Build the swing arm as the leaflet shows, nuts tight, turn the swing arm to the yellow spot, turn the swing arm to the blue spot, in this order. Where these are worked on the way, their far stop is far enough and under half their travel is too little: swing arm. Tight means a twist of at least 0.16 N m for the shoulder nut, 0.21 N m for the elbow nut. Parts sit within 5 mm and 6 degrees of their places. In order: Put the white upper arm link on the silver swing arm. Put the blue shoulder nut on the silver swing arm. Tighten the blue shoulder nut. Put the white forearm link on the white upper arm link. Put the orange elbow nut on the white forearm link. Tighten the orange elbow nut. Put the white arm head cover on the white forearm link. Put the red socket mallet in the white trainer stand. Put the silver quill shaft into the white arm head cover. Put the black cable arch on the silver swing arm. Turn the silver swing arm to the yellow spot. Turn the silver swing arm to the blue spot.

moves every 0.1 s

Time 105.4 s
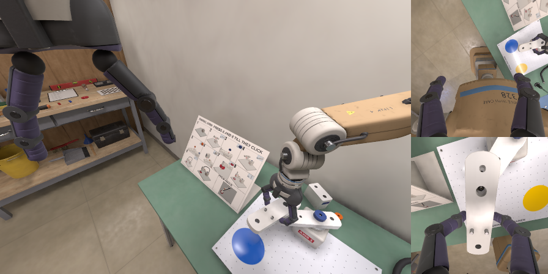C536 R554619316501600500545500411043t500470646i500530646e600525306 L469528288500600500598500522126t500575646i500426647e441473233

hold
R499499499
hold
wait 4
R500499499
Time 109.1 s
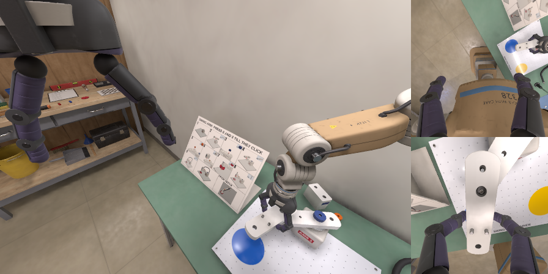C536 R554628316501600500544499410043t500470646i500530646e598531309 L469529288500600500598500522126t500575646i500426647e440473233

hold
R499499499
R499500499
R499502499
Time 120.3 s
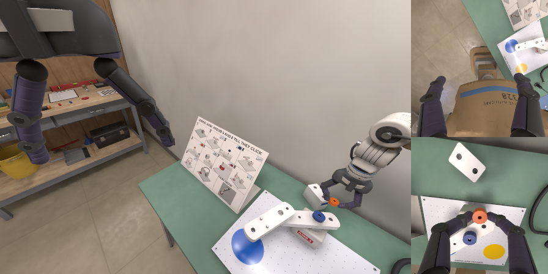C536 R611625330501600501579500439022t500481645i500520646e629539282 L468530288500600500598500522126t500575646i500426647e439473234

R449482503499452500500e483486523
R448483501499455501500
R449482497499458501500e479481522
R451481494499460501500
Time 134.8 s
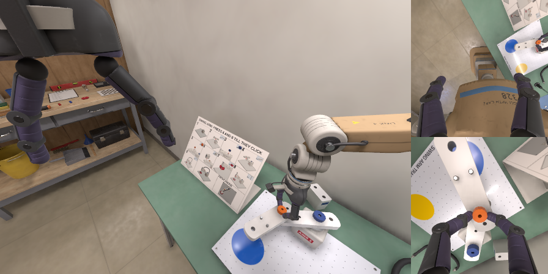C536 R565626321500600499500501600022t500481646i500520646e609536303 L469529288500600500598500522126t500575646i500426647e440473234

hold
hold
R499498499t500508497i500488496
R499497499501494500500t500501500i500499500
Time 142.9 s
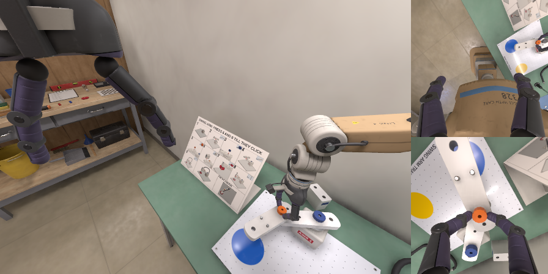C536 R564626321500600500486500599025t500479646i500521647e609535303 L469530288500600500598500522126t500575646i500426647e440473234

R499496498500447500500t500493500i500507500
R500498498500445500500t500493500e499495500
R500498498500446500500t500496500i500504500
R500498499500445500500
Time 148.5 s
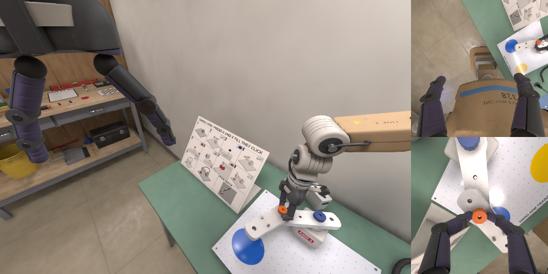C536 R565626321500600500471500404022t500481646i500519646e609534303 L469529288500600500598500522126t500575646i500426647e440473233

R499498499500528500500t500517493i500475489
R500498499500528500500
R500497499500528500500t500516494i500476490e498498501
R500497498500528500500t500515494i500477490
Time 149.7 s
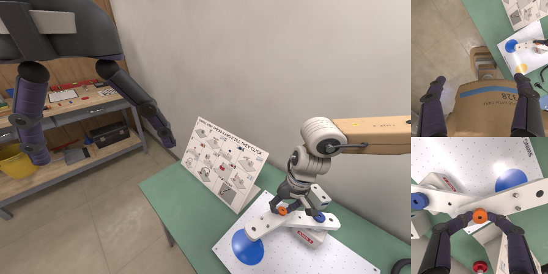C536 R565627320500600500400500499021t500482645i500519646e609537303 L469530288500600500598500522126t500575646i500426647e439473234

R499498499500527500500
R499497499500520499500e497494502
R499498499500500500500e501500500
hold
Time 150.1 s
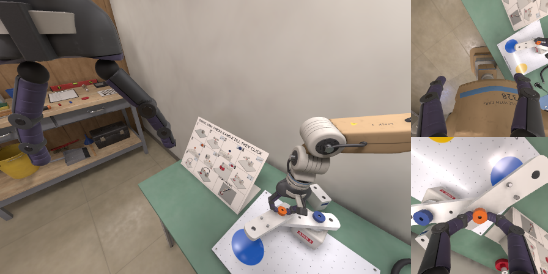C536 R565627320500600499402500522021t500482645i500519646e609536303 L469530288500600500598500522126t500575646i500426647e439473234

hold
hold
hold
hold
R499498498500501500500t500524489i500463480
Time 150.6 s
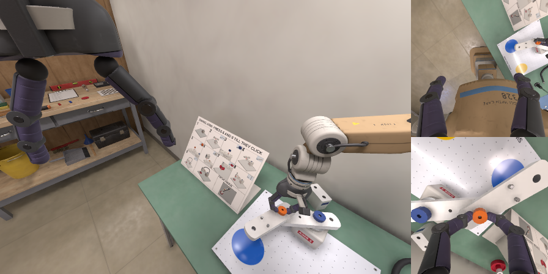C536 R565627320499600499402500519021t500482645i500519646e609536303 L469530288500600500598500522126t500575646i500426647e440473234

R499498498500503500500t500518492i500471486
R500498499500506500500t500514495i500477491
R500498499500508499500t500517493i500473487
R500498498500510499500t500521491i500468484
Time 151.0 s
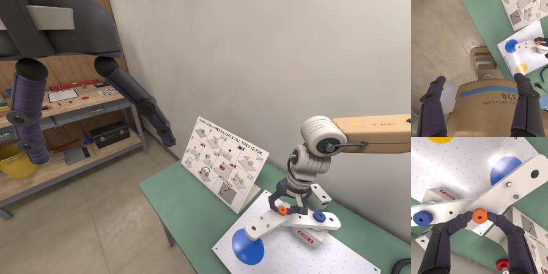C536 R565627320500600499404500528022t500481646i500519646e609536303 L469530288500600500598500522126t500575646i500426647e440473234

R500498498500511500500t500524489i500464481
R500499498500511500500t500527487i500461477
R499499498500510500500t500530484i500457473
R499499498500508500500t500531483i500455471
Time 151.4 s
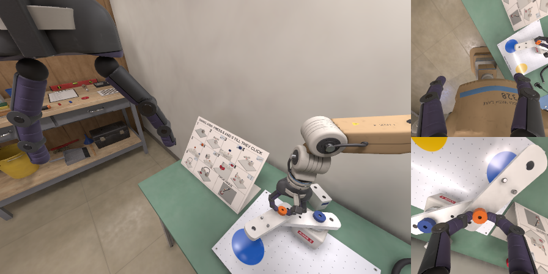C536 R565627320499600499409500541021t500481645i500519646e610536303 L469530288500600500598500522126t500575646i500426647e440473234

R499499498500506500500e499497501
R499498498500505500500t500530484
R499498498501504500500
R499498499500499500500
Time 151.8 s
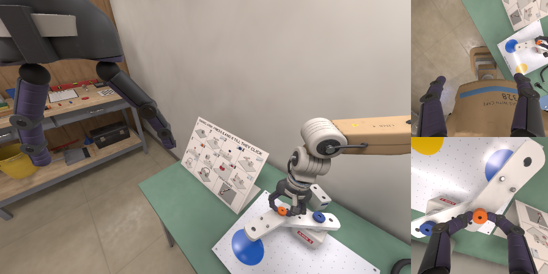C536 R565628320499600500411499545021t500482645i500519646e610536303 L469531288500600500598500522126t500575646i500426647e439473234

hold
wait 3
R499498498t500521491i500468484 L499499498
Rt500505499i500492498
Rt500498500i500501500
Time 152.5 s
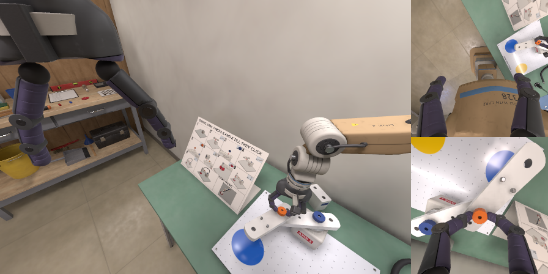C536 R565627320499600499410500543022t500481646i500520646e609536303 L469530288500600500598500522126t500575646i500426647e439473234

Rt500497500i500503500
Rt500494500i500506500
Rt500480500i500520500
Rt500475500i500525500
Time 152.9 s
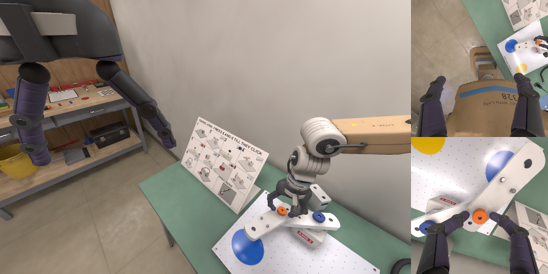C536 R565627320499600499410500544047t500468646i500531647e609536303 L469530288500600500598500522126t500575646i500426647e439473234

Rt500481500i500519500
Rt500492500i500509500
hold
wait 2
R499496499
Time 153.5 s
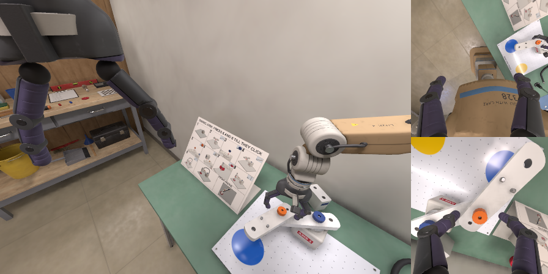C536 R565627320499600499410500544074t500454646i500545647e609536303 L469530288500600500598500522126t500575646i500426647e439473234

R500489499e499491499
R501481500
R502474500e501479495
R507474504500498500500
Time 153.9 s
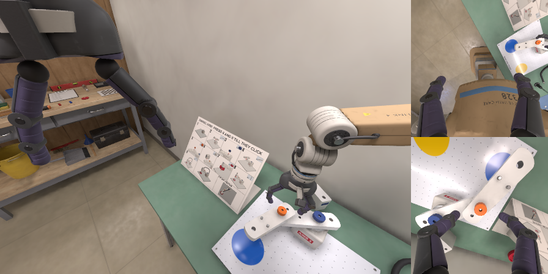C536 R566619321499600500410499543074t500455646i500545647e610530301 L469530288500600500598500522126t500575646i500426647e439473234

R521487511500493500500e509490490
R535502517500489500500
R542510521500486499500
R543512521500485499500
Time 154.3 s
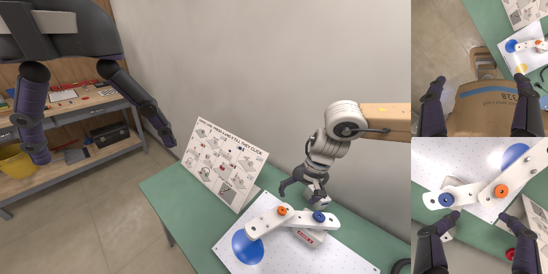C536 R581620329499600499404499528074t500455646i500545647e616529296 L469530288500600500598500522126t500575646i500426647e439473234

R542512523501484499500
R541512523501484499500
R541512523501484499500
R541513523501486499500
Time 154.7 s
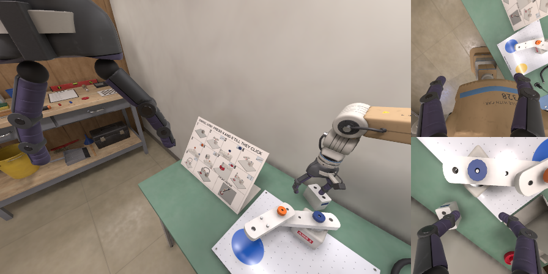C536 R599626339499600499400499504074t500455646i500545647e618533295 L469530288500600500598500522126t500575646i500426647e439473234

R542513523502488499500
R540511522502489499500e491515510
R538511521501491499500
R533512519501493499500
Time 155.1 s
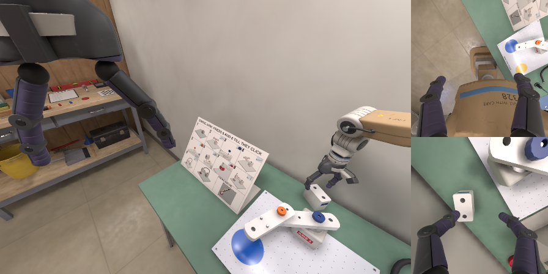C536 R614632348499600499400499491074t500455646i500545647e614539299 L469530288500600500598500522126t500575646i500426647e438473234

R526511515501495499500e479521517
R520510510501496499500
R513510506
R507507504
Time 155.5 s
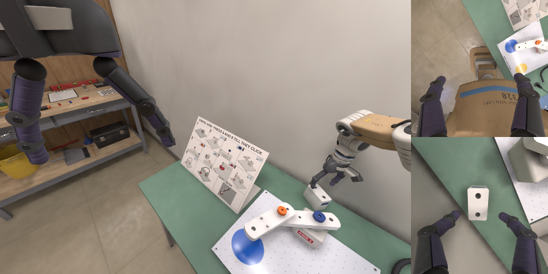C536 R624637354499600499401499485074t500455646i500545647e606546305 L469530287500600500598500521126t500575646i500426647e439473234

hold
hold
hold
hold
hold
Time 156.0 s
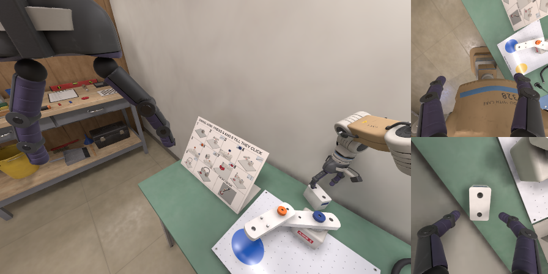C536 R625637354500600500401499485074t500455646i500545647e605547306 L469530287500600500598500522126t500575646i500426647e439473234

hold
R498498497
hold
hold
R499506497
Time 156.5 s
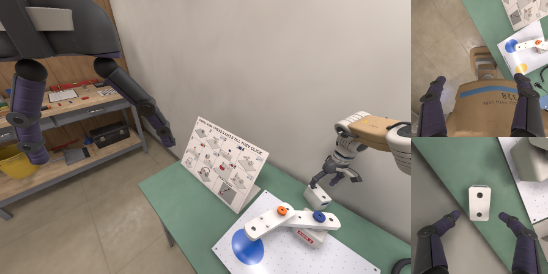C536 R625637354500600500401500485074t500455646i500545647e605547306 L469530287500600500598500522126t500575646i500426647e439473234

R499514496
R499519496
R499519497e488520503
R500516498
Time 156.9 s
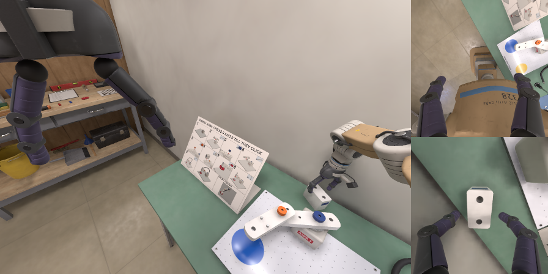C536 R625646354499600499401499485074t500455646i500545647e602554307 L469530288500600500598500521126t500575646i500426647e439473234

R500512499
R500509499
R499505498
hold
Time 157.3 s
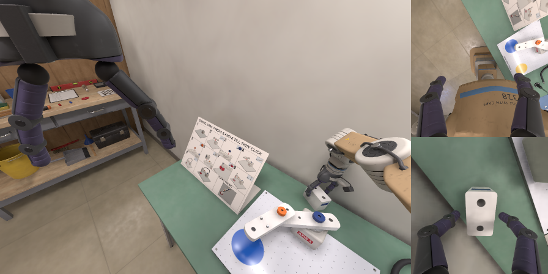C536 R625651354499600499401499485074t500455646i500545647e599560307 L469531287500600500598500522126t500575646i500426647e439473234

hold
R499498497
R499498497500499500500
hold
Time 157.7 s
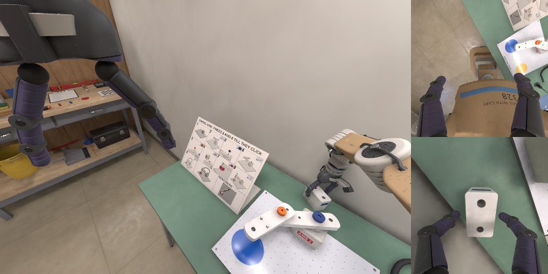C536 R625652354499600499401499484074t500455646i500545647e598560307 L469530288500600500598500522126t500575646i500426647e439473234

hold
R498497497t500505500i500496500
R498496497
Ri500496500
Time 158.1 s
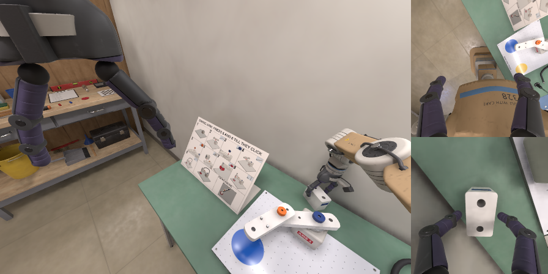C536 R625651354499600500401499484067t500459646i500542647e599560307 L469530287500600500598500522126t500575646i500426647e439473234

R498498497t500505500i500495500
Rt500505500i500495500
Rt500505500i500495500
Rt500505500i500495500
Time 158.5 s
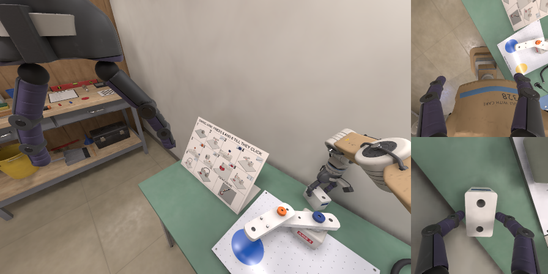C536 R625651354499600499401499484057t500464646i500537647e599560307 L469530288500600500598500522126t500575646i500426647e439473234

R499498497t500505500i500495500
Rt500505500i500495500
Rt500505500i500494500
Rt500505500i500494500
Rt500504499i500494499
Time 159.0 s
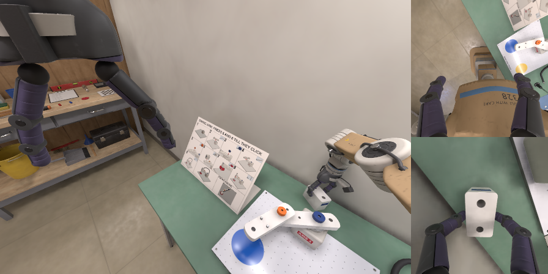C536 R625652354499600499401499484047t500469647i500533647e599560307 L469530288500600500598500522126t500575646i500426647e439473234

R498496497t500512497i500481495
R498489497t500520493i500470489
R497481497t500523492i500467487
R493471497501502500500t500524492i500466488
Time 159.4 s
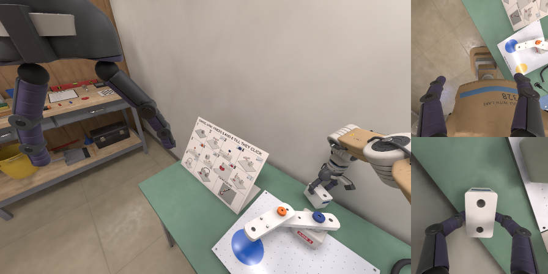C536 R625647354500600500401500485043t500471646i500531646e601556307 L469530287500600500598500522126t500575646i500426647e439473234

R488463496500504500500
R476462494499509500500
R463464492499514500500t500523492
R457466490500516500500
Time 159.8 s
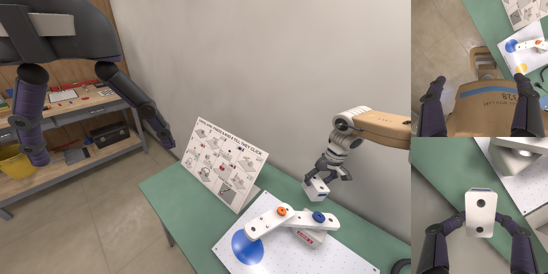C536 R613631353500600501400500500043t500471646i500531646e610544303 L469530287500600500598500522126t500575646i500426647e438473234

R456467490500517500500e507481495
R457469489499517501500e499478499
R456471487499519501500e495476501
R455472484499520501500e493476502
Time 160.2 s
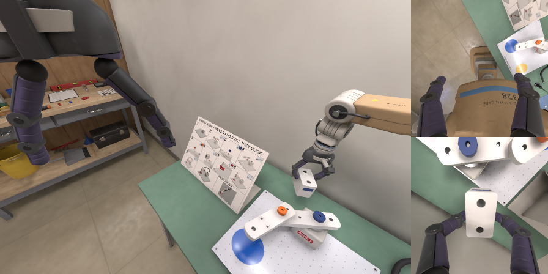C536 R595618349500600501403500526043t500471646i500531646e612534300 L469530288500600500598500521126t500575646i500426647e439473234

R453474481499520501500e490476503
R452477478499521501500e488478504
R452478476499522501500e487481504
R454480474499521501500e485480504
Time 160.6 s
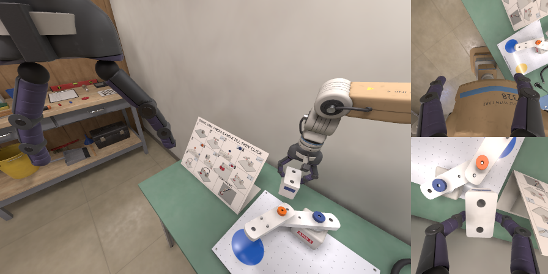C536 R575609340500600502416499554043t500471646i500531646e609524301 L469530288500600500598500522126t500575646i500426647e439473234

R456483470498520501500
R458486466498520501500e484482504
R459489463499519501500
R462492461499518501500
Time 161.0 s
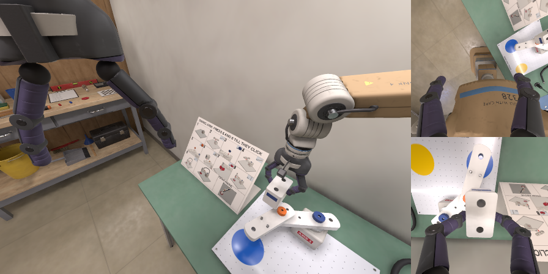C536 R558604327500600502434499575043t500471646i500531646e603517302 L469530288500600500598500522126t500575646i500426647e439473234

R465495461499518501500e482493507
R469498464498516500500
R474502469498514500500
R483509478499511501500
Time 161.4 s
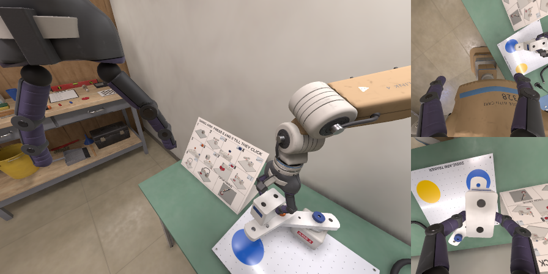C536 R546605313501600501453499588043t500471646i500531646e595515305 L469531288500600500598500522126t500575646i500426647e439473235

R490513486499508501500
R495514493499505501500
R499512497
R499508498500500500500
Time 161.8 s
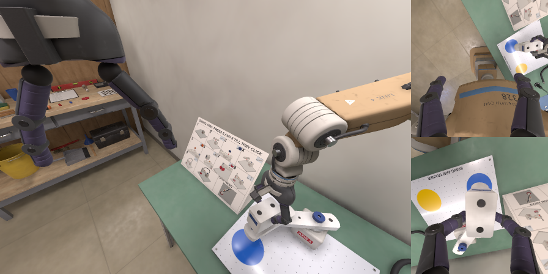C536 R545611311500600500458500591043t500471646i500531646e593519308 L469531288500600500598500522126t500575646i500426647e439473235

R499505498
hold
hold
hold
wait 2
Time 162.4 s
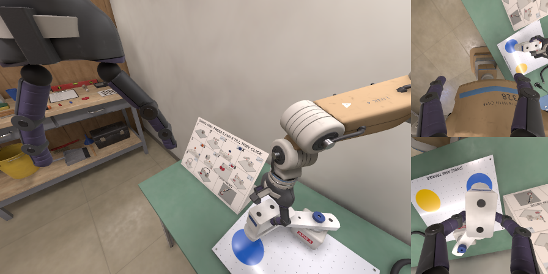C536 R545612311500600501458499591043t500471646i500531646e593520308 L469531288500600500598500522126t500575646i500426647e439473235

hold
hold
R499499499
hold
R500499499
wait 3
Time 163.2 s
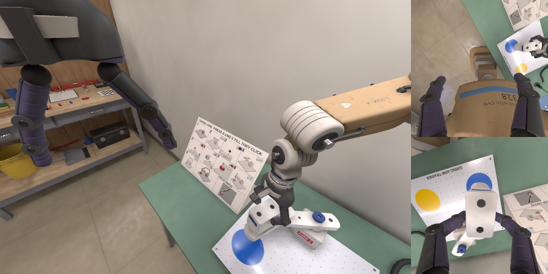C536 R545612311500600500458499591043t500471646i500531646e593520308 L469531288500600500598500522126t500575646i500426647e439473235

R499499498500499501500
R499501497499499503500
R500502497
R501503498
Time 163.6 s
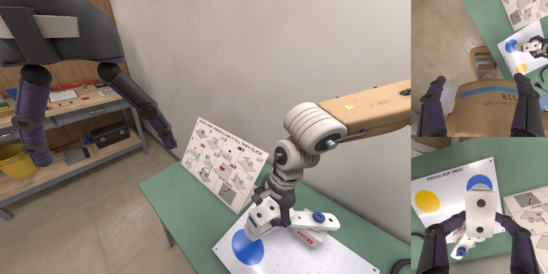C536 R545614311497600500457499590043t500471646i500531646e595521308 L469531288500600500598500522126t500575646i500426647e439473235

hold
hold
hold
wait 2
R498499499
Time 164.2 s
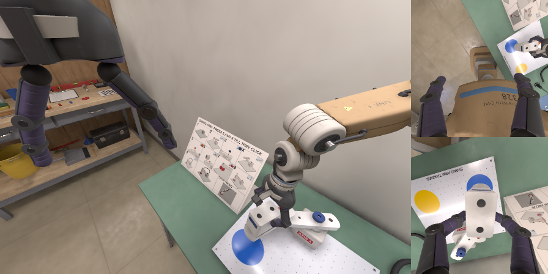C536 R545614311497600499457499590043t500471646i500531646e595522308 L469531288500600500598500522126t500575646i500426647e439473235

R497500498
R497502498
R499503498
R500503498
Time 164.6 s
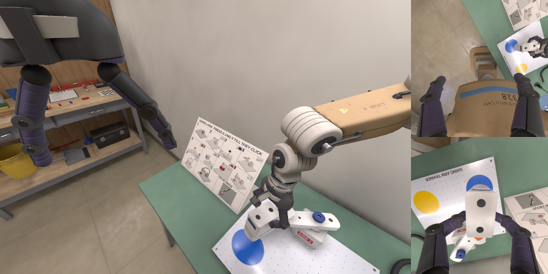C536 R544616310497600499457499590043t500471646i500531646e594523309 L469531288500600500598500522126t500575646i500426647e439473235

R499503499
R499503499
R499502499
R499501498
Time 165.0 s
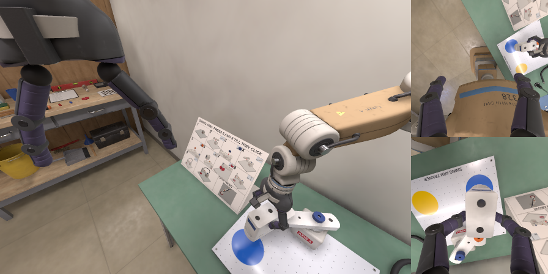C536 R544617311497600499457499590043t500471646i500531646e594524309 L469531288500600500598500522126t500575646i500426647e439473235

R498502498
R498503498
R497503499
R497503499
